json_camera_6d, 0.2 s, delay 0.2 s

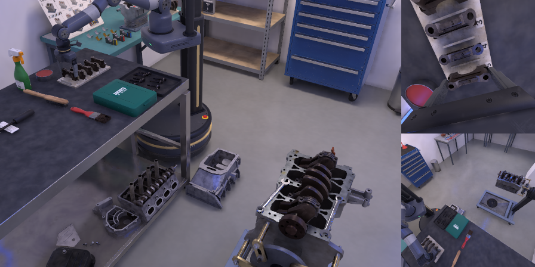R -703 -328 2103, -1 81 59, 86 31 -40, 95. Base. Camera 1864, 2 -80 -60
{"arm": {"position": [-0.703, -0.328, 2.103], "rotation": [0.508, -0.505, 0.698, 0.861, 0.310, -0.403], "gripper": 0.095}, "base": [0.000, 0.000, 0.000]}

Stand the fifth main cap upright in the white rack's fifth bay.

{"arm": {"position": [-0.704, -0.317, 2.112], "rotation": [0.508, -0.505, 0.698, 0.861, 0.310, -0.403], "gripper": 0.085}, "base": [0.000, 0.000, 0.000]}
